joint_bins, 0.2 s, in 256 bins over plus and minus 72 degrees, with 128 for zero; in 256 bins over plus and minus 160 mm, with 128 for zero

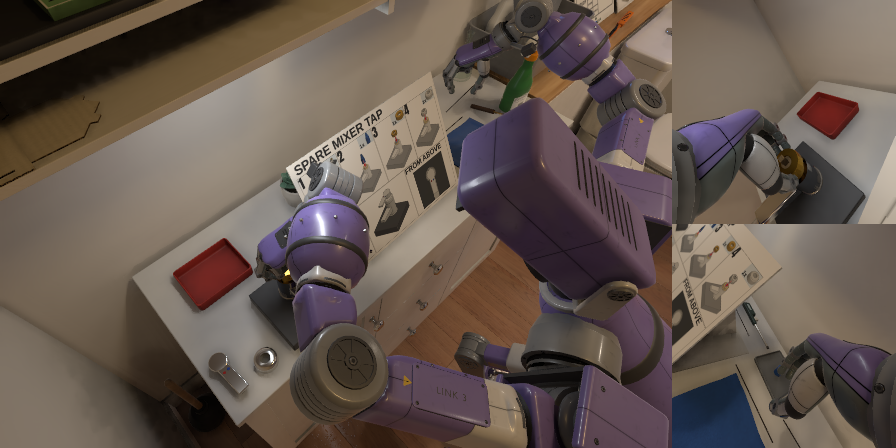R joints 122 99 -62 89 105 -79 -23, 426 -536 158, 0 0 -100, 97 26 0, 38, tips 15 20 124, 24 73 126, 7 74 125, -10 40 66. L joints 150 23 -103 94 79 -104 117, 581 104 130, 0 0 -100, -62 -79 0, 35, tips 15 -21 125, 24 -72 125, 6 -70 125, -10 -43 56. Torso joints 256. Camera 308 401 825, 27 -51 -82, -89 -45 -2

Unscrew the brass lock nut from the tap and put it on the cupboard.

128 128 128 128 128 128 128 102 128 128 128 128 128 128 128 128 128 128 128 128 131 127 131 125 130 125 124 54 128 128 127 128 128 128 128 128 128 128 128 128 128
